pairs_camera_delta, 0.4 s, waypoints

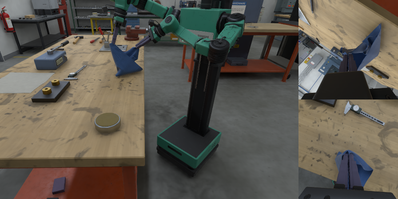R -199 -310 999, -30 89 34, -29 -42 86, 2. L -67 -314 1063, -80 40 44, 24 89 -39, 2. Camera 1280, 1 -87 -49

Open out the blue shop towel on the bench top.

R: position x=-34 y=-61 z=+22 rotation rx=-10.8 ry=+22.4 rz=+13.9 grip=-1 | L: position x=-1 y=-65 z=+16 rotation rx=+11.1 ry=-0.2 rz=-3.0 grip=-2
